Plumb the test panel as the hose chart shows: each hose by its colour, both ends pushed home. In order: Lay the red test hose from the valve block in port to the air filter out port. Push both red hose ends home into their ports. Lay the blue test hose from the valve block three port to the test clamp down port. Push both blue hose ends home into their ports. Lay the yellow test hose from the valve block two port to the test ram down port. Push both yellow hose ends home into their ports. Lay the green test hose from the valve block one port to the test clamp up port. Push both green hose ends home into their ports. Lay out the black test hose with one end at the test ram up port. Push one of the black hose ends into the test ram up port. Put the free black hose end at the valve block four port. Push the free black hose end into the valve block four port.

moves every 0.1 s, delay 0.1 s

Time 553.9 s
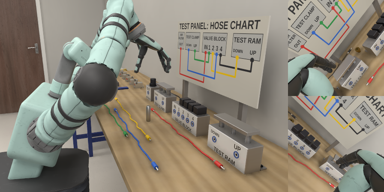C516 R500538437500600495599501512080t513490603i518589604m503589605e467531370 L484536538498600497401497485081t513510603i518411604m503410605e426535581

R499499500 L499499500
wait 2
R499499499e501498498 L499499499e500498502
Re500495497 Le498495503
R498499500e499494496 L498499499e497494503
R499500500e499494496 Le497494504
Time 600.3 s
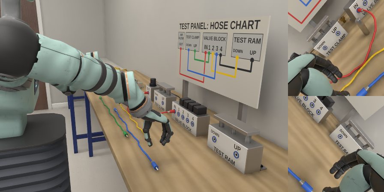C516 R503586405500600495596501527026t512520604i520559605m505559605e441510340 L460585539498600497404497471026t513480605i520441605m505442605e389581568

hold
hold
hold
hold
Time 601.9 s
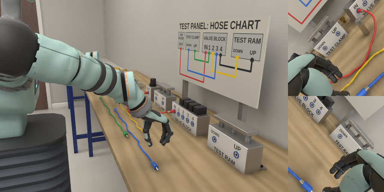C516 R503586404501600495596501526026t512520604i520559605m505559605e440510340 L460584539498600497404498471026t513480605i520441605m505442605e389553585

R497522505 L500522500
R497528507 L500528500
R498530508 L500530499
R498527505 L499527500
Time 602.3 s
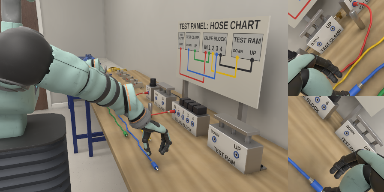C516 R502596407500600495596501526026t512520604i520559605m505559605e444514342 L460595539498600497404497471026t513480605i520441605m505442605e387558584

R498521501 L499521500
R498514500 L498515500
R498509500 L498509500
R499504500 L499503500
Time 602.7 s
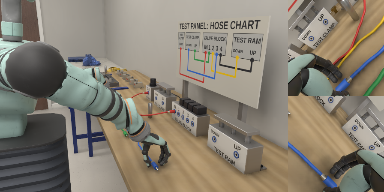C516 R502606408500600495596501526026t512520604i520559605m505559605e449519343 L460604539498600497404497471026t513480605i520441605m505442605e384564582

L499500500
R499500500t501500500
hold
hold
Ri501500500
Rt501501501 L500500500
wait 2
Lt500499500
Ri499500500
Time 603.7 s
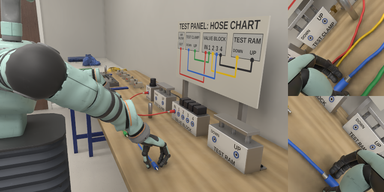C516 R502606408500600495596501526025t512520605i521559605m505559605e449520344 L460604538498600497404498471026t513480604i520442605m505442605e384565582

Rt501504500i499497500m500497500 Lt500497500i500503500m500502500
Rt501506500i500495500m500495500 Lt500495500i500505500m500504500
Rt501507499i500495500 L499501500i500505500m500504500
Rt501508499i500495500m500495500 Lt500494500i500505500m500504500
Ri500495500m500495500 Lt500494500i500505500m500504500
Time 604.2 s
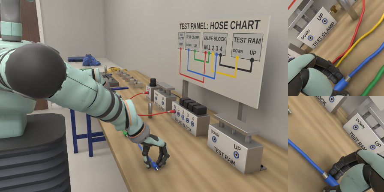C516 R501606408500600495596501527020t512522605i520554605m505555605e449520344 L460604538498600497404497471021t513479605i520446605m505445605e384565582

Rt500506500i500495500m500495500 Lt500494500i500505500m500504500
Rt500506500i500495500m500495500 Lt500492499i500506500m500505500
Rt500503500i500494500m500495500 Lt500491499i500506500m500505500
Rt501507498i499498499m500498499 Lt500490499i500506500m500505500
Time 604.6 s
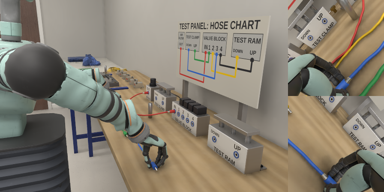C516 R501606408500600495596501527012t512525605i520550606m505550606e449520344 L460604538498600497404497471014t513477606i520451606m505450605e384565582

Rt501514495i499496497m500496497 Lt500496499i500501499m500505500
Rt502521493i498494497m499494496 Lt500493499i499503499m500501500
Rt502521492i499493497m499493496 Lt501486496i498506498m500503498
Ri498492497 Lt502479494i498509497m500505497
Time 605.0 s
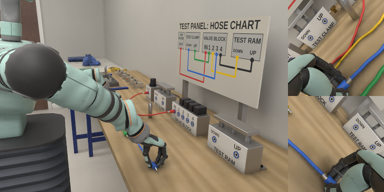C516 R501606408500600495596501526009t512527605i520549605m506549605e449520344 L460604538498600497404497471011t512477606i520453606m505454606e384565582

Rt502519493i498491497 Lt502475492i498511496m500507496
Lt502477492
Lt502477492i497511496m499508496
hold
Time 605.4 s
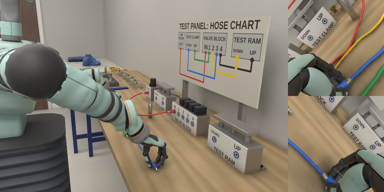C516 R501606408500600495596501526009t512527604i519549605m505549605e449520344 L460604538498600497404497471009t512475606i521455606m506454605e384565582

Lt503477492
hold
hold
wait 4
R501491500 L500492501
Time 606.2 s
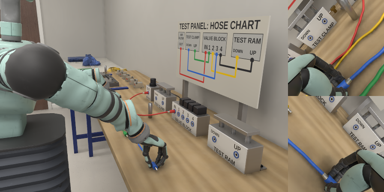C516 R501606408500600495596501526009t512527604i519549605m505549605e449520344 L460604538498600497404497471008t512475605i520454606m505453605e384565582

R501480500 L500481501
R499473500 L500473501
R497469499 L498469501
R498464498 L497464501
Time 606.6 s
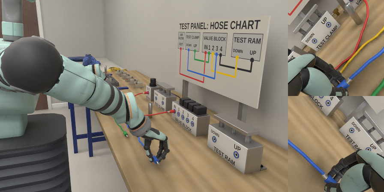C516 R502599408500600495596501526008t512528604i519549605m505549605e447517343 L461598539498600497404497471008t512475605i520454606m505453605e386562583

R499461499 L498462500
R500467499 L500467500
R500475499 L500475500
R500486500 L499486501
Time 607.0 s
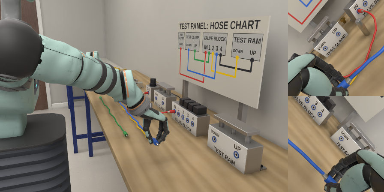C516 R502584407501600495596500526008t513528604i519549605m505549605e441510341 L460582539499600497404498471008t513475605i520454606m505453605e390552585

L499495500
hold
Rt501518494
hold
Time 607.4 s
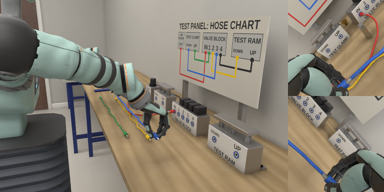C516 R502581407501600495596501526008t513528605i519549605m505549605e440509340 L460579539498600497404498471008t513475605i520454606m505453605e391549586

hold
B507500500
B520500500
B534501500
B543501499
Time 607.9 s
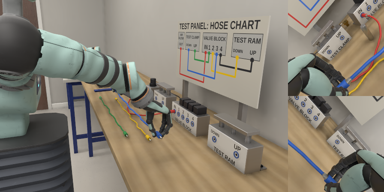C516 R506580408501600496596500526008t512528605i519549605m505549605e444510342 L464578540499600497404498471008t513475605i520454606m505453605e395549587

B545500499
B540500500
B528501500
hold
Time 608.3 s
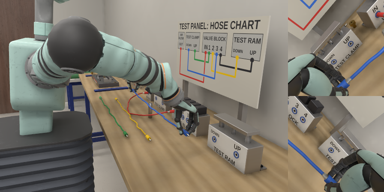C516 R527582416500600495596502526008t512528605i519549605m505549605e462510348 L485580547497600497404497471008t513475605i520454606m505453605e413549593

hold
hold
hold
R506502502
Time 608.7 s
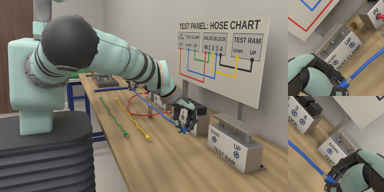C516 R524580415501600496596500526008t512528605i519549605m505549605e463509349 L482578546499600497404498471008t513475605i520454606m505453605e415549595

Rt500518494
hold
L496497500t501478492
hold
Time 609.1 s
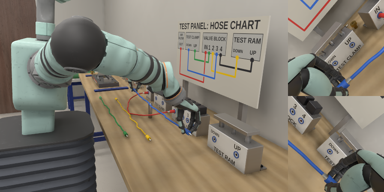C516 R527581416500600495596501526008t512528605i519549605m505549605e464510349 L485580547498600497404497471008t513475605i520454606m505453605e415549594

hold
hold
R498497508498496499500 L500497503502504500500
R495494516496492497500 L499494505505508500500
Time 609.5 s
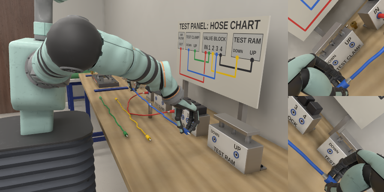C516 R526581416501600495596501527008t512528605i519549605m505549605e464509349 L484579547498600498404498472008t512474605i520454606m505453605e415549594

R492491522495488496500 L497491507507512500500
R489489526494485495500 L496489508508515500500
R489488528493484495500 L496489508508515500500
R491489529493484495500 L497490509508515500500
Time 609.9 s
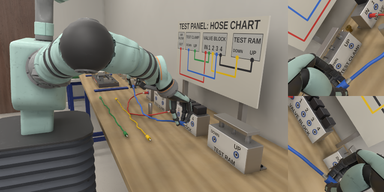C516 R523577426509599487589498546008t511528605i519549605m505549605e468510351 L484575550499600509400500491008t512474605i520454606m505453605e412547596

R491490529494484495500 L498490509508516500500
R490490528494484495500 L498490509508516500500
R491490526494484495500 L497491508508516500500
R491491525495484495500 L497492506508516499500
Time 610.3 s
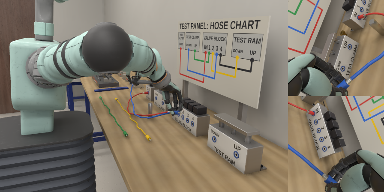C516 R520573438521596481575497567008t511528605i519549605m505549605e476512356 L485571554503598521401499516008t512474605i520454606m505453605e407544598

R492493522496483495500 L498493503507516498500e491503501
R492495520497483495500 L498494501506517498500e492505500
R493496518498483494500 L499496499506517498500
R493498516498483494500 L500498498505517497500
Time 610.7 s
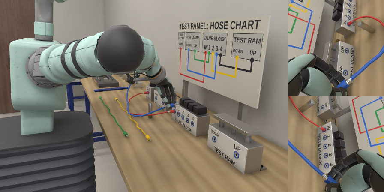C516 R517571447534592482555497584008t511528605i519549605m505549605e482513361 L485568555512595530409499541008t512474605i520454606m505453605e402544599

R493499514499483495500 L500499497504517497500
R494500512499483496500 L499500496504517497500
R494500512499482495500e503500504 L500500495504517497500
R495500512500482495500 L500500494504517497500
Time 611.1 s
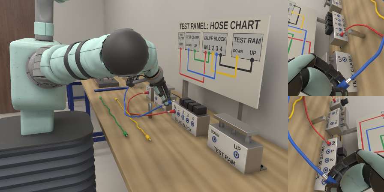C516 R515571454545589490530496595008t511528605i519549605m505549605e484514363 L486568552524592531422499563008t512474605i520454606m505453605e399546599

R495500511500483495500 L500500495503518496500t503478492
R494501511499483495500 L501501495503518496500e496511498
R495502512499482496500 L501501495504517497500e500511498
R496503512499483497500 L502503496504517498500
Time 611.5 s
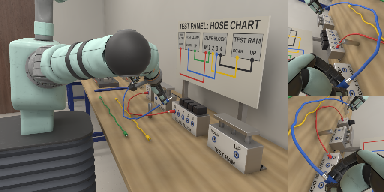C516 R514572460553585502503496600008t511528605i519549605m505549605e485515364 L487568549538588528443499582008t512474605i520454606m505453605e396550598

R499509512499484498500t503518494 L505509497502517499500
R503516512499485501500 L508516498500515501500
R508523511498489504500 L512524501499510505500
R513529508498494507500 L514530503498506508500
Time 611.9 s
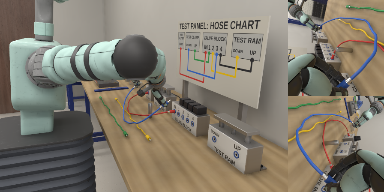C516 R515578466551585513479497598008t512528605i519549605m505549605e489517368 L490575547543588520463497593008t512474605i520454606m505453605e398554597

R514531507498497509500 L515531504497503508500
R513530506497498509500 L514530503497502508500
R511526504497498507500 L511526502498502508500
R509520503498499505500 L509520502498501506500
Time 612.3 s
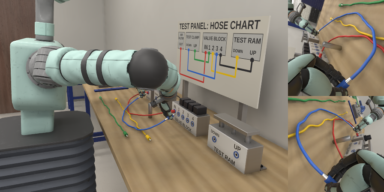C516 R521592469539591512474498597008t512528605i519549605m505549605e495524375 L497590548532594513469497595008t512474605i520454606m505453605e405561593

R504511501 L505510501
R500502500500500501500
hold
R498498499500500499500
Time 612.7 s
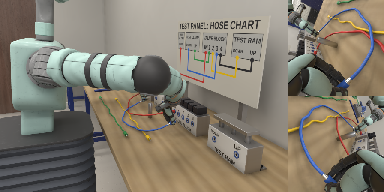C516 R522597470535593511474498596008t512528605i519549605m505549605e497528378 L499594548528595512470497595008t512474605i520454606m505453605e408563592

hold
hold
L499499499
R499498500
R503500501t502520493i499489496m500491497 L503500501501501500500t503477492i498513495m499510495
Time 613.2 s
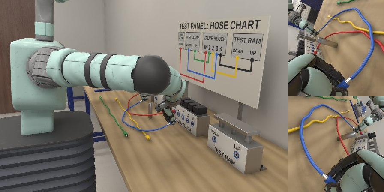C516 R522597470535593511474498596008t512528605i519549605m505549605e497528378 L499594548528595512470497595008t512474605i520454606m505453605e408563592

R511503503500501500500t502520492m500491496 L510503504i498513494
R517503504499502504500 L516504505499501503500
R520501504497503509500i498490496m499490495 L519502507497502509500t504476491i496512495
R517498504497502511500 L517499506497502513500
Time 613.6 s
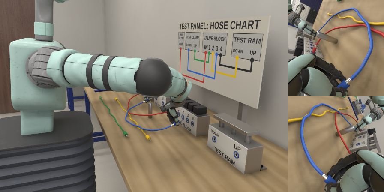C516 R528598471531595509476499597008t512528605i521548605m506549605e498530381 L504596550524596510471497596008t512475605i522455606m504453605e413563590

R512495503497501511500e507501518 L512495504496500514500
R507495503497501509500 L508493503496500513500
R502497503498500506500 L505495500496500513500
R501499501498500504500 L503496500497500511500
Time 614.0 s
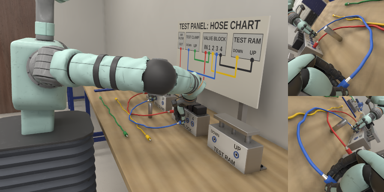C516 R532598473516599504478499597008t512528605i521548605m506549605e501531388 L509596552503600504473497596008t513474605i520453606m504454605e425558587

R502497500498500504500 L502495501498500507500
R503495499499500504500 L502495502499500504500t501477491i497514494m501509495
R502497500499500504500 L502497501499500503500
R501499501t504520492 L502499501499499502500
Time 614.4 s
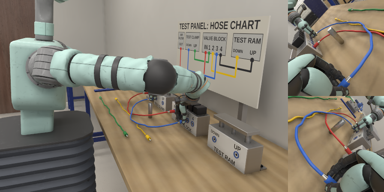C516 R533597472509600502477500597008t511528605i521548605m506549605e502532391 L509595552492600500474498596008t514474605i521453606m505454605e431555584

L502499500
L501498500
Lt499477492
hold
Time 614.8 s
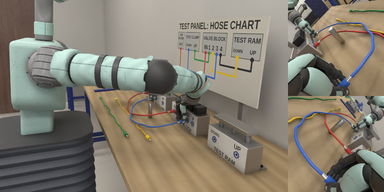C516 R533597473508600502477500597008t512528604i521548605m506549605e502532392 L509595552491600499473498596008t515474605i522453606m506454605e432554584

R500499500499500501500 L500498500
R501499501499500503500 L497498499
R501499502499501503500 L495499498
R501498501499501503500 L494499498
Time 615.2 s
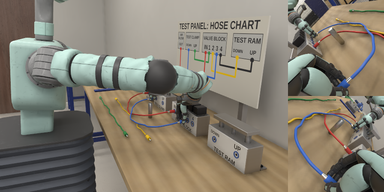C516 R533597473505600500478501597008t513528604i521549605m506549605e503532394 L509595552491600500473498596008t513475605i522454606m506454605e432554584

R502495500499500503500 L494498498
R503495499499500502500 L495498498
R503497498 L498499499
R503499499
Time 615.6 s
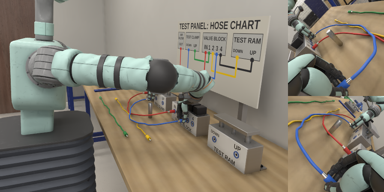C516 R533596473501600499478501598008t514528604i521549605m506549605e503532395 L507595551491600500473498596008t512475605i522454606m506453605e430555585

R502501500
R502500500
hold
R501498500
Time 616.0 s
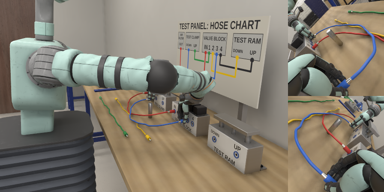C516 R534597473501600499478501597008t514528604i521549605m506549605e503533396 L507595551491600500473498596008t512475605i522454606m506453605e430555585

Lt502476491i496512495
hold
hold
R501498499
hold
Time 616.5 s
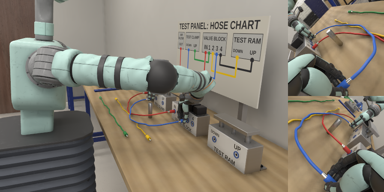C516 R534597473501600499478501597008t514528604i521549605m506549605e503533396 L507595551491600500473498596008t512475605i522454606m506453605e430555585

hold
L500498499
Rt501519493i497489495
hold
Lt503476491i496513495m499510495
hold
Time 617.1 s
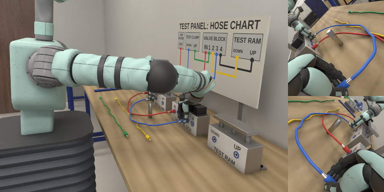C516 R534596473501600499478501597008t514528604i521549605m506549605e503533396 L507595551491600500473498596008t512474605i522454606m506453605e430555585

hold
hold
hold
hold
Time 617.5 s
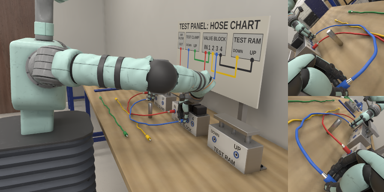C516 R534596473501600499478501597008t514528604i521549605m506549605e503533396 L507595551491600500473498596008t512475605i523455606m506453605e430555585

Lt504475491
hold
hold
L501498500500499500500
L502497501501497499500
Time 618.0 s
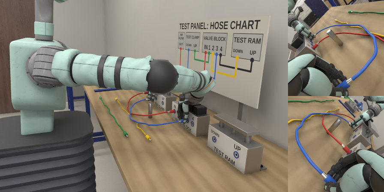C516 R534596473501600499478501597008t514528604i521549605m506549605e503533396 L507595551491600500473498596008t512475605i523455606m506453605e430555585

L502498501502496496500t505475491i494513494
L501499501502497494500
L500498500502498495500
L500498500
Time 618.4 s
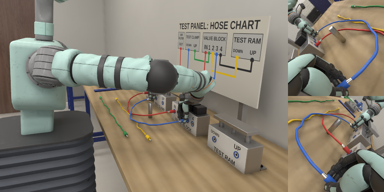C516 R534596473501600499478501597008t514528604i521549605m506549605e503533396 L508595552497600502468497595008t513475605i522455606m506454605e428556586

L502499499499499501500
L503500498498500503500
L502498500499500504500
L501496501499500504500
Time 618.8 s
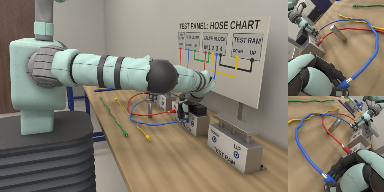C516 R534596473501600499478501597008t514528604i521549605m506549605e503533396 L509595552495600500467498594008t513475606i522455606m506454605e429556586

L501497501499500503500
L501499500500500502500
L501499500500500501500
hold
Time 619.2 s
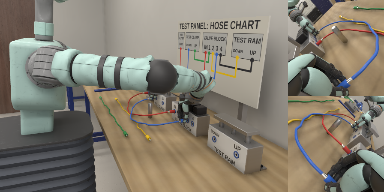C516 R534596473501600499478501597008t513528604i521549605m506549605e503533396 L510595552491600499467497594008t514475606i522455606m506453605e431554585

hold
hold
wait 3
L497498499
L494498498
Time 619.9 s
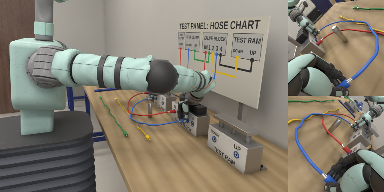C516 R534596473501600499478501597008t513528604i521549605m506549605e503533396 L510595552491600499467498594008t514475606i522455606m506453605e431554584

L494498498
L495499498
hold
L499498499
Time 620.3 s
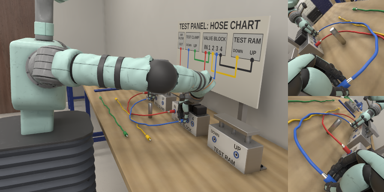C516 R534596473501600499478501597008t513528604i521549605m506549605e503533396 L507595552491600499467498594008t514475606i522455606m506454605e429555586

hold
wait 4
L501500499500501500500
Rt500519493i497489496m498489494 L502501499500503500500
L502501499501503496500
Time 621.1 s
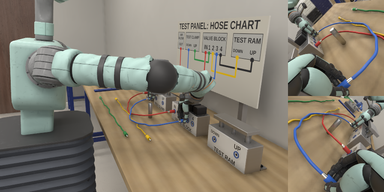C516 R534596473501600499478501597008t513528604i521549605m506549605e503533396 L508595552491600499468498595008t514475606i522455606m506454605e430555586

L501502500502503493500
L500500500502502495500
L500498500501501499500
L502499500500500502500
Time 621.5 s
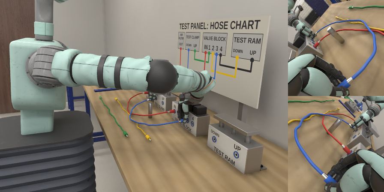C516 R534596473501600499478501597008t512528604i520549605m504549605e503533396 L509595551497600502472498596008t514475606i522454606m506454605e429556585

L503501499499500504500
L502498500498500504500
L501495501499500503500
L501497500500500502500
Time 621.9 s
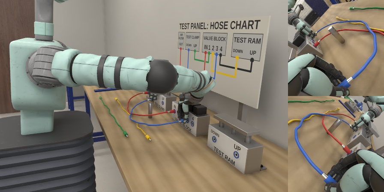C516 R534597473501600499478501597008t513528604i520549605m504549605e503533396 L509596552493600500472498596008t515475606i522454606m506454605e431555584

L501499499500500501500
hold
hold
L500499500
